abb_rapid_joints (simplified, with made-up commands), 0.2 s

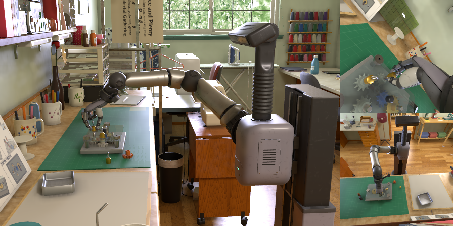R joints 136 40 41 70 -65 -53 20, 630 -256 88, 0 0 -100, 100 -1 0, 8, tips 13 29 104, 20 49 105, 5 50 105, -9 36 47. Torso joints 647. Base. Camera 428 1219 496, -6 -97 -23, -100 6 0
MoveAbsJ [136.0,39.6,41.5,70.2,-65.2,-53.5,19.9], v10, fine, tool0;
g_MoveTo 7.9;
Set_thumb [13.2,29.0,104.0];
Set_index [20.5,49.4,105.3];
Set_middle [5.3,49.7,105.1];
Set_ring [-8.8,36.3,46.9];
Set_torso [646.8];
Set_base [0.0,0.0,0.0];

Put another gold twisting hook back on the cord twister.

MoveAbsJ [135.9,39.9,41.1,71.0,-65.5,-52.8,20.2], v20, fine, tool0;
g_MoveTo 0.0;
Set_thumb [15.1,44.6,98.2];
Set_index [18.5,41.0,102.0];
Set_middle [5.0,42.6,102.0];
Set_ring [-8.8,36.4,46.9];
Set_base [-0.1,-0.2,0.0];
